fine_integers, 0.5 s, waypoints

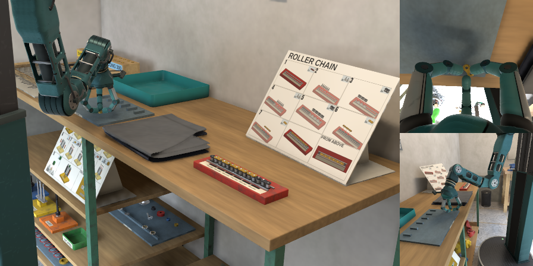R 469 125 30, -1 0 -100, -76 -65 0, 16, tips 0 -16 136, 14 8 136, -14 8 136. Base. Camera -834 -966 551, 83 45 -33, 49 -87 3
46855,12493,3018,-28558,13072,105,1556,0,-1583,13597,1429,825,13642,-1378,795,13604,0,0,0

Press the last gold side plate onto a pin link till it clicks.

46974,12708,1191,-27871,14453,53,1157,0,-1607,13634,1230,625,13442,-1177,695,13463,-1,6,2
